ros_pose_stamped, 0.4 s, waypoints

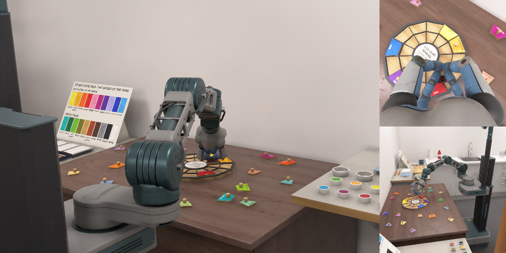R 695 143 926, 50 41 -76, 4 -89 -45, 14, tips 0 -15 154, 10 0 152, 0 18 155, -19 0 155. Base. Camera -790 -1042 1508, 73 63 -25, 64 -76 -5
pose: {position: {x: 0.6949, y: 0.1433, z: 0.9255}, orientation: {x: -0.938, y: 0.039, z: -0.256, w: 0.228}}
gripper: {position: 0.0139}
thumb: {thumb_x: 0.0000, thumb_y: -0.0147, thumb_z: 0.1539}
index: {index_x: 0.0104, index_y: 0.0000, index_z: 0.1518}
middle: {middle_x: 0.0000, middle_y: 0.0181, middle_z: 0.1550}
ring: {ring_x: -0.0188, ring_y: 0.0000, ring_z: 0.1551}
base: {forward: 0.0000, left: 0.0000, turn_left: 0.000}

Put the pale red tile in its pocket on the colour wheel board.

pose: {position: {x: 0.6749, y: 0.1770, z: 0.9156}, orientation: {x: -0.938, y: -0.053, z: -0.229, w: 0.257}}
gripper: {position: 0.0000}
thumb: {thumb_x: 0.0000, thumb_y: -0.0145, thumb_z: 0.1538}
index: {index_x: 0.0095, index_y: 0.0000, index_z: 0.1513}
middle: {middle_x: 0.0000, middle_y: 0.0104, middle_z: 0.1512}
ring: {ring_x: -0.0096, ring_y: 0.0000, ring_z: 0.1509}
base: {forward: 0.0001, left: 0.0000, turn_left: 0.000}
